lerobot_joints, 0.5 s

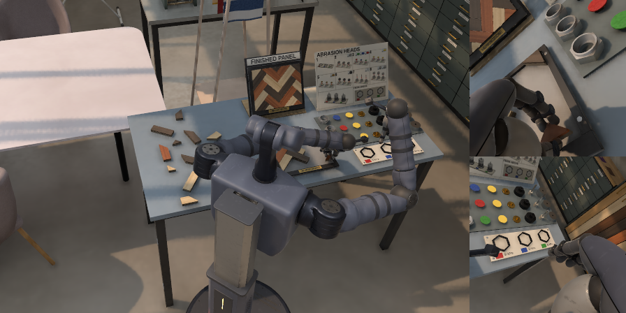R joints 77 36 -30 99 51 -115 32, 572 -254 361, 0 0 -100, 100 0 0, 96, tips 15 -12 123, 21 106 124, 4 106 125, -13 107 122, -28 104 102. L joints 79 -15 -94 41 48 -92 107, 643 -54 48, 0 0 -100, -66 -75 0, 13, tips 15 -33 124, 24 -61 125, 6 -61 125, -10 -43 55, -22 -41 51. Torso joints 703. Base. Camera -859 -386 1530, 61 34 -72, 52 -85 5
{"right_j1.pos": 77.1, "right_j2.pos": 35.7, "right_j3.pos": -29.7, "right_j4.pos": 98.6, "right_j5.pos": 51.3, "right_j6.pos": -115.3, "right_j7.pos": 32.4, "right_grip.pos": 100, "right_thumb_x.pos": 15.0, "right_thumb_y.pos": -12.0, "right_thumb_z.pos": 123.1, "right_index_x.pos": 21.1, "right_index_y.pos": 105.7, "right_index_z.pos": 124.2, "right_middle_x.pos": 4.0, "right_middle_y.pos": 106.2, "right_middle_z.pos": 125.3, "right_ring_x.pos": -12.5, "right_ring_y.pos": 106.7, "right_ring_z.pos": 121.6, "right_little_x.pos": -28.1, "right_little_y.pos": 104.4, "right_little_z.pos": 102.2, "left_j1.pos": 79.0, "left_j2.pos": -15.0, "left_j3.pos": -93.9, "left_j4.pos": 40.6, "left_j5.pos": 48.4, "left_j6.pos": -92.3, "left_j7.pos": 107.3, "left_grip.pos": 14, "left_thumb_x.pos": 15.0, "left_thumb_y.pos": -32.7, "left_thumb_z.pos": 123.9, "left_index_x.pos": 23.9, "left_index_y.pos": -60.9, "left_index_z.pos": 125.1, "left_middle_x.pos": 5.8, "left_middle_y.pos": -61.2, "left_middle_z.pos": 124.9, "left_ring_x.pos": -10.1, "left_ring_y.pos": -43.4, "left_ring_z.pos": 55.5, "left_little_x.pos": -21.9, "left_little_y.pos": -41.5, "left_little_z.pos": 50.6, "t1.pos": 703.2, "forward.pos": 0.0, "left.pos": 0.0, "turn_left.pos": 0.0}

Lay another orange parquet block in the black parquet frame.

{"right_j1.pos": 77.1, "right_j2.pos": 35.7, "right_j3.pos": -29.7, "right_j4.pos": 98.6, "right_j5.pos": 51.4, "right_j6.pos": -115.3, "right_j7.pos": 32.5, "right_grip.pos": 100, "right_thumb_x.pos": 14.9, "right_thumb_y.pos": -11.9, "right_thumb_z.pos": 123.1, "right_index_x.pos": 21.1, "right_index_y.pos": 105.6, "right_index_z.pos": 124.2, "right_middle_x.pos": 3.9, "right_middle_y.pos": 106.2, "right_middle_z.pos": 125.3, "right_ring_x.pos": -12.6, "right_ring_y.pos": 106.7, "right_ring_z.pos": 121.6, "right_little_x.pos": -28.2, "right_little_y.pos": 104.3, "right_little_z.pos": 102.2, "left_j1.pos": 77.2, "left_j2.pos": -15.9, "left_j3.pos": -94.4, "left_j4.pos": 38.4, "left_j5.pos": 47.3, "left_j6.pos": -90.4, "left_j7.pos": 107.3, "left_grip.pos": 0, "left_thumb_x.pos": 15.9, "left_thumb_y.pos": -43.5, "left_thumb_z.pos": 120.8, "left_index_x.pos": 22.7, "left_index_y.pos": -55.1, "left_index_z.pos": 123.4, "left_middle_x.pos": 6.0, "left_middle_y.pos": -56.8, "left_middle_z.pos": 123.2, "left_ring_x.pos": -10.3, "left_ring_y.pos": -43.7, "left_ring_z.pos": 55.3, "left_little_x.pos": -21.4, "left_little_y.pos": -41.5, "left_little_z.pos": 50.5, "t1.pos": 703.2, "forward.pos": 0.1, "left.pos": 0.0, "turn_left.pos": 0.0}
